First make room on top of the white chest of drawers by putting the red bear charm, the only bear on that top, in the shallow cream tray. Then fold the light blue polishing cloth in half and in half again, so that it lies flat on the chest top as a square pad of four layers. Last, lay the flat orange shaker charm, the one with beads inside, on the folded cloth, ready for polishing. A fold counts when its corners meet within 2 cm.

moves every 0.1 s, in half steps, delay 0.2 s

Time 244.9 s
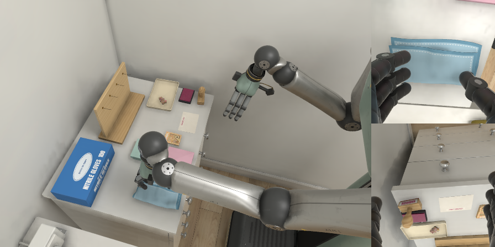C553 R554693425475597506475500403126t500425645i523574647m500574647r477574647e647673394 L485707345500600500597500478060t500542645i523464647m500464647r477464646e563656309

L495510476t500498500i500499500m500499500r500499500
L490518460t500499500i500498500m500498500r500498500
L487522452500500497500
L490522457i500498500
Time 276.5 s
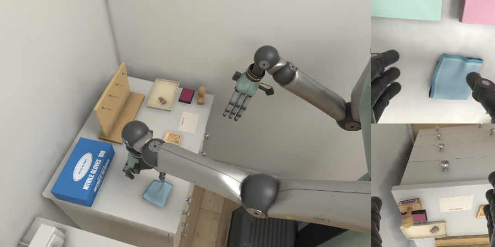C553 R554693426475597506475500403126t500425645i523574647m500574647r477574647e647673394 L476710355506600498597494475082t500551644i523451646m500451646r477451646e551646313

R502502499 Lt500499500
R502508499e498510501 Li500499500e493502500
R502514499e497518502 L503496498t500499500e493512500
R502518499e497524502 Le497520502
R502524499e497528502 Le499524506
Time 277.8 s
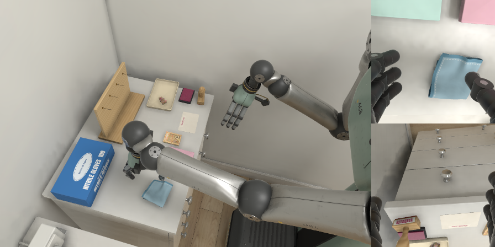C553 R554709425475597506475500403126t500425645i523574647m500574647r477574647e647688394 L476710354506600498597494475079t500550645i523452646m500452646r477452646e552660315

R502532499e496540501 Le493530508
R502528499e496538501 L502500499e493526508
R502524499e497530502 Le492520506
R502520499e498522501 Le494514505
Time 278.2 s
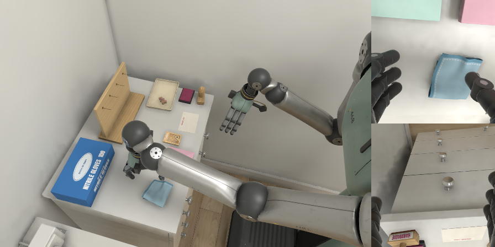C553 R554718425475597506475500403126t500425645i523574647m500574647r477574647e647697394 L476709354506600498597494475079t500550645i523452646m500452646r477452646e552668317

R502514499e498516501 L502498499
R502508499e498510501
Re498504501
hold
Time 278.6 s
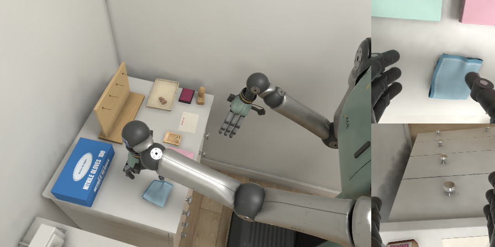C553 R554722425475597506475500403126t500425645i523574647m500574647r477574647e647702394 L476710355506600498597494475079t500550645i523452646m500452646r477452646e551672318

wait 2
R502498499
R502492499e498492501 L502500499e498492497
R502484499e498484501 Le499486496
R502476499e498478501 L503500498e498480494
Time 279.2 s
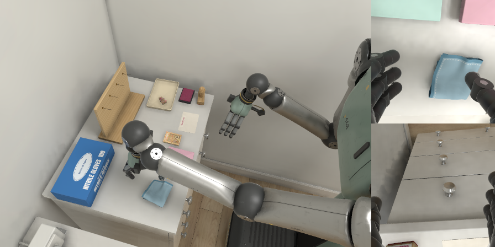C553 R554723425475597506475500403126t500425645i523574647m500574647r477574647e647702394 L476710355506600498597494475079t500550645i523452646m500452646r477452646e551672318

R502472499e497472500 Le500476493
R502468499e497468500 L502500499e498470491
R502464499e498464501 Le498468491
R502460499e498462501 Le498466491
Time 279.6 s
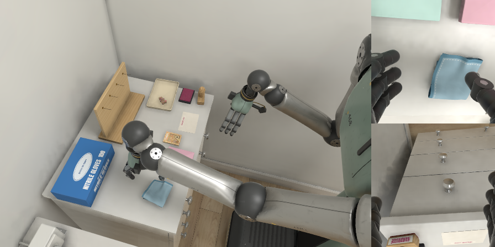C553 R554718425475597506475500403126t500425645i523574647m500574647r477574647e647697394 L476710354506600498597494475079t500550645i523452646m500452646r477452646e551668317

R502458499e498460501 Le497462490
R502460499e498460501 Le498462491
R502462499e498462501 Le498464491
R502464499e498464501 L502498499e497464492
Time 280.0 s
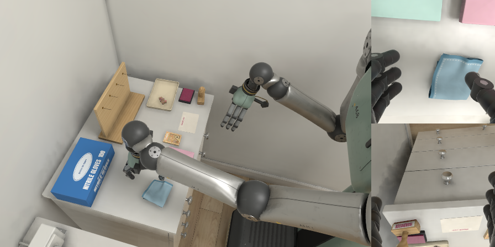C553 R554709425475597506475500403126t500425645i523574647m500574647r477574647e647689394 L476710354506600498597493475079t500550645i523452646m500452646r477452646e551661315

R502468499e498468501 Le495466494
R502472499e497474500 Le496472495
R502478499e497480500 L502496499e496478498
R502484499e497488502 Le496484498
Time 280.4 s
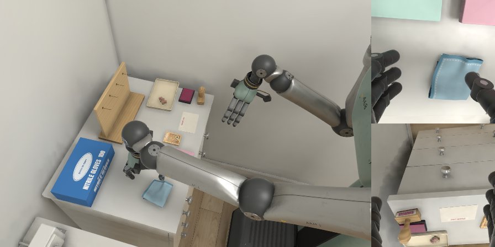C553 R554702425475597506475500403126t500425645i523574647m500574647r477574647e647681394 L476710354506600498597493475079t500550645i523452646m500452646r477452646e551653314

R502490499e497494502
Re498500501
hold
hold
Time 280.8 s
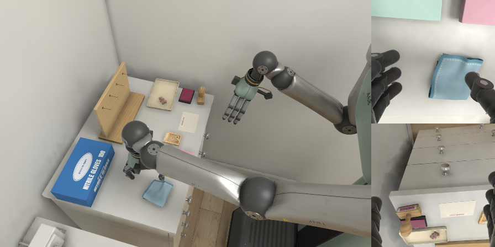C553 R554699425475597506475500403126t500425645i523574647m500574647r477574647e647678394 L476710354506600498597494475079t500550645i523452646m500452646r477452646e551650313

L510490517i500501500
L519486538r500501500
L527482560t500499500m500501500
L534482572504500502500
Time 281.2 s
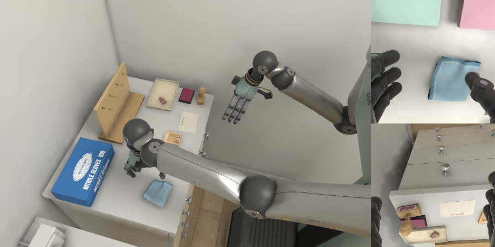C553 R554698425475597506475500403126t500425645i523574647m500574647r477574647e647678394 L477709356506600498597494475079t500550645i523452646m500452646r477452646e552650314

L537488582506500505500
L538496581506498505500
L523498548
L508498514503500500500e491488504
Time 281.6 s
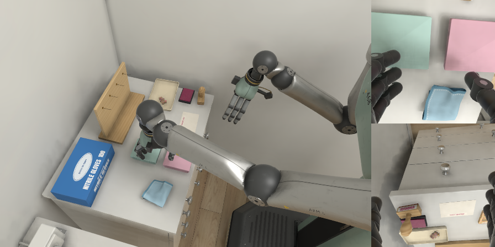C553 R554698426475597506475500403126t500425645i523574647m500574647r477574647e647678394 L484706374504600501597497475078t500549645i523453646m500453646r477453646e555650321

Le483486498
Le483484498
Le482484499
L508498511503500500500t500499500e485484504
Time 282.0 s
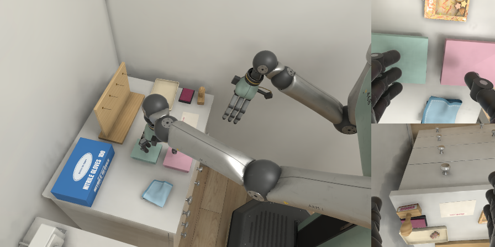C553 R554698426475597506475500403126t500425645i523574647m500574647r477574647e647678394 L486706378503600502597498476078t500549645i523453646m500453646r477453646e554648323

L523500548505498504500e499488516
L535504574506498505500e502484523
L535512574506500505500e492474523
L525520556e484466519
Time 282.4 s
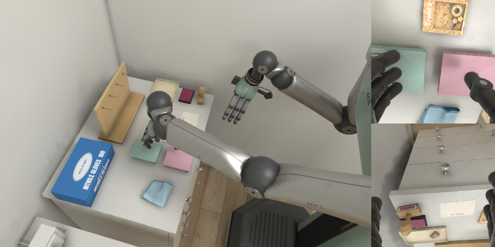C553 R554698425475597506475500403126t500425645i523574647m500574647r477574647e647678394 L489707385501600505597500476078t500549645i523453646m500453646r477453646e553646324

L515526536503500500500e483464518
L508520521e485470514
L505508506e492484506
hold
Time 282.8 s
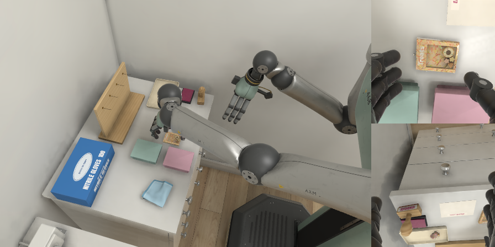C553 R554698426475597506475500403126t500425645i523574647m500574647r477574647e647678394 L493711397500600507597502476078t500548645i523453646m500453646r477453646e551639329

hold
hold
hold
hold
L502498496
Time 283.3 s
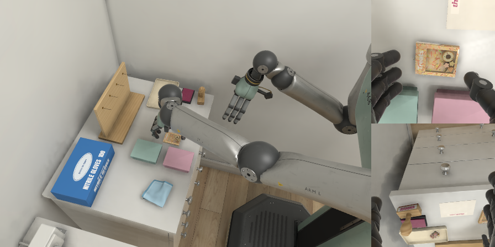C553 R554698426475597506475500403126t500425645i523574647m500574647r477574647e647678394 L494713398500600507597502476078t500548645i523453646m500453646r477453646e550638329

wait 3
L504508495
L504522495i500501500
L506528495500498500500m500501500r500501500
L506524495
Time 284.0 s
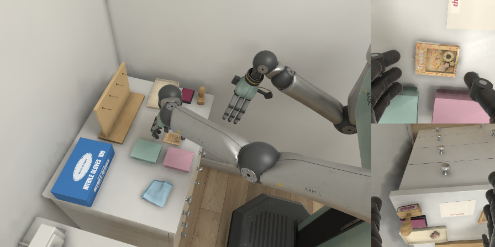C553 R554698426475597506475500403126t500425645i523574647m500574647r477574647e647678394 L494713398500600507597502476078t500548645i523453646m500453646r477453646e550638329

L506524495
L505522496
L503512498
hold
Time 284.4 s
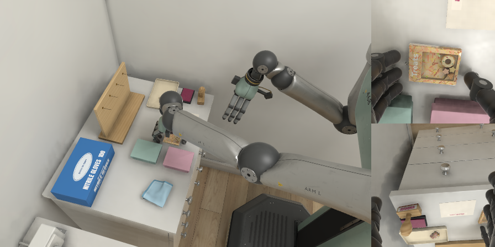C553 R554698426475597506475500403126t500425645i523574647m500574647r477574647e647678394 L495720397500600507597502477077t500548645i523453646m500454646r477453646e550638329

Lt500497500i500504500m500504500r500503500
Lt500498500i500502500m500502500
Lt500494500i500504500m500503500r500504500
Lt500493500m500502500r500505501
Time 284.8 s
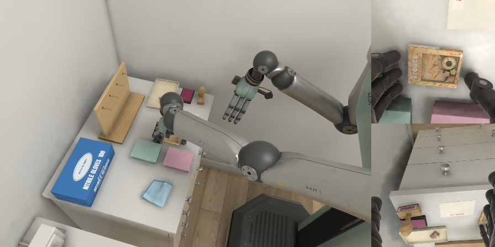C553 R554698425475597506475500403126t500425645i523574647m500574647r477574647e647678394 L495721397499600507597502477077t500548645i523453646m500454646r477454646e550637330

hold
Lt500493500i500503500m500503500
Lt500494500m500503500r500506500
hold
Lt500494500i500503500m500503500r500507500
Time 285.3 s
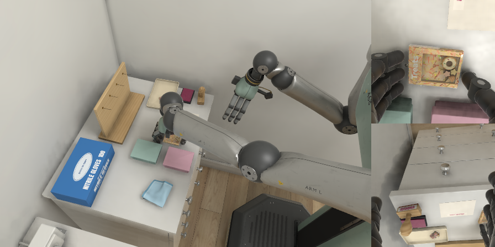C553 R554698426475597506475500403126t500425645i523574647m500574647r477574647e647678394 L494721397499600507597502477069t500545644i523458646m500458646r477455646e550638330

hold
hold
Lt500494500i500502500m500502500r500507500
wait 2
Lt500494500i500503500m500503500r500504501
L504506495
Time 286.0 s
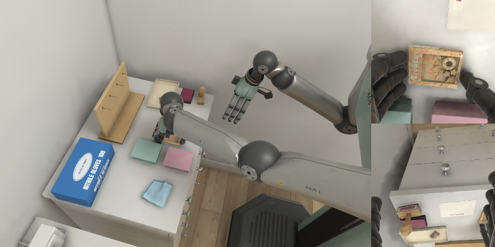C553 R554698426475597506475500403126t500425645i523574647m500574647r477574647e647678394 L494721397499600507597502477064t500542644i523461646m500461646r477459646e550637330

hold
hold
L505504494
hold
L504502495
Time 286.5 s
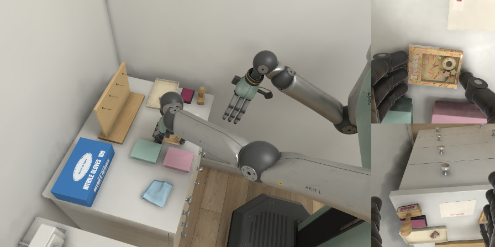C553 R554698426475597506475500403126t500425645i523574647m500574647r477574647e647678394 L494721397499600507597503477063t500542645i523461646m500461647r477460646e550638330

hold
Lt500494500i500503500m500504500r500504500
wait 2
L505494494
L505484494
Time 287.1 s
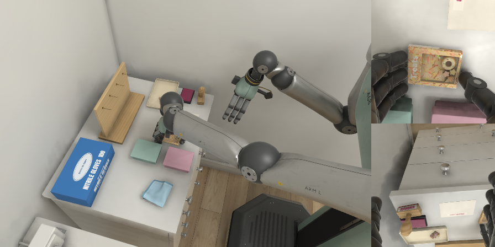C553 R554698426475597506475500403126t500425645i523574647m500574647r477574647e647678394 L494721397499600507597503477063t500541645i523461646m500461647r477461646e550638329

L502470496
L502462496
L502462493
L501468492
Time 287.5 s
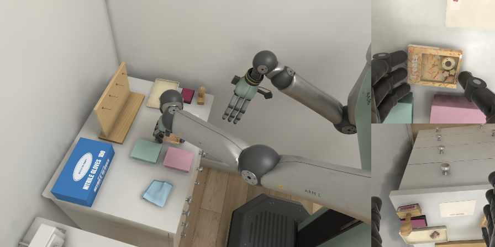C553 R554698426475597506475500403126t500425645i523574647m500574647r477574647e647678394 L495716397499600507597502477062t500541645i523461647m500460647r477464646e551640328

L501480494
hold
hold
hold
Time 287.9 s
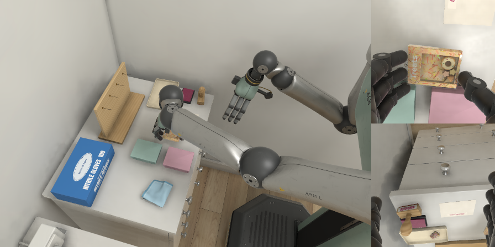C553 R554698426475597506475500403126t500425645i523574647m500574647r477574647e647678394 L495711396500600507597502477062t500541645i523461647m500460647r477464646e552641328

L501492482500490500500
L498486464500478500500
L496484451500470500500
L493486448500466500500
L494492449500464500500
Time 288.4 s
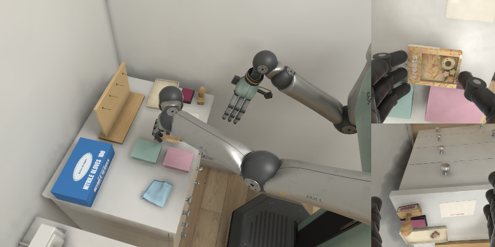C553 R554698426475597506475500403126t500425645i523574647m500574647r477574647e647678394 L494710392499600507599502485062t500541645i523461647m500460647r477464646e553645326

L495496454500464500500
L494498455499464498500
L494500455499464498500
L494500455500462500500
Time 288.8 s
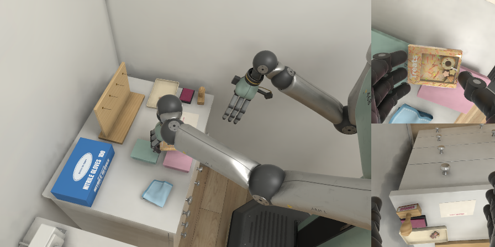C553 R554698426475597506475500403126t500425645i523574647m500574647r477574647e647678394 L492708382497600507599502512062t500541645i523461647m500460647r477464646e559653321

L495500456500464500500
L495498456500464500500
L494496455498464501500
L495496454498464501500
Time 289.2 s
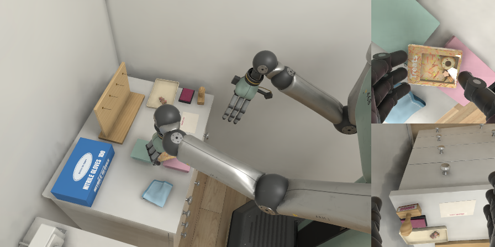C553 R554698426475597506475500403126t500425645i523574647m500574647r477574647e647678394 L491708372496600506592501539062t500541645i523461647m500460647r477464646e563658318

L496496455500464500500
L495498456500464500500
L494500455500464500500
L492504453500464500500
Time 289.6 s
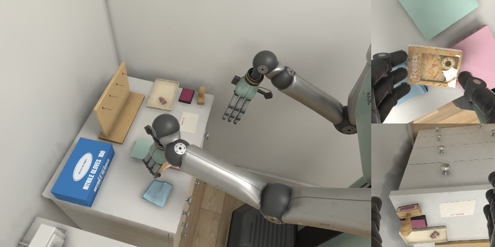C553 R554698426475597506475500403126t500425645i523574647m500574647r477574647e647678394 L489708362494600505577501563062t500541645i523461647m500460647r477464646e566662314

L492506456498464501500
L495512456498464501500
L495514456500466500500
L494514462500472500500
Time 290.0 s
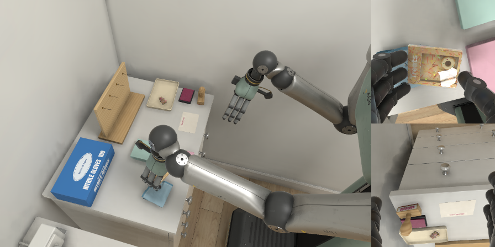C553 R554698425475597506475500403126t500425645i523574647m500574647r477574647e647678394 L487709354494600503560501580062t500541645i523461647m500460647r477464646e568664309

L496512471500480500500
L499506486500490500500
hold
hold
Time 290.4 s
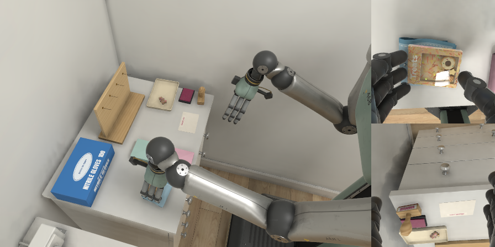C553 R554698425475597506475500403126t500425645i523574647m500574647r477574647e647678394 L486712345493600501538502593062t500540645i523461647m500460647r477464646e569666304

hold
hold
Li500504500m500506499r500502500
hold
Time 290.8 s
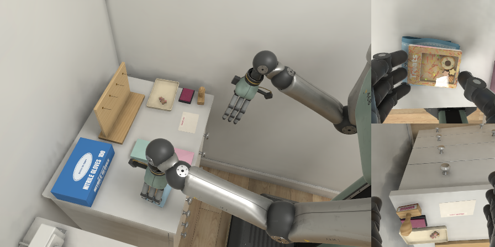C553 R554698425475597506475500403126t500425645i523574647m500574647r477574647e647678394 L486713344493600501537502593062t500540645i523462647m500460647r477464646e569666304

hold
L503506498
L505514496
L504518495t500494500i500500499m500507500
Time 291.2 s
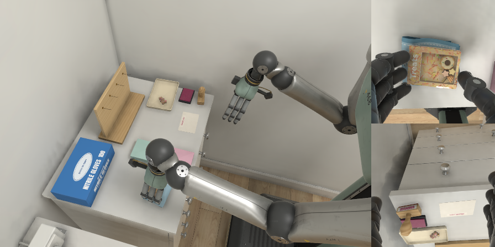C553 R554698425475597506475500403126t500425645i523574647m500574647r477574647e647678394 L486713344493600501537502593062t500540645i523464647m500460647r477465647e569666304

L503514498
L503512498
L502510499
L502506499
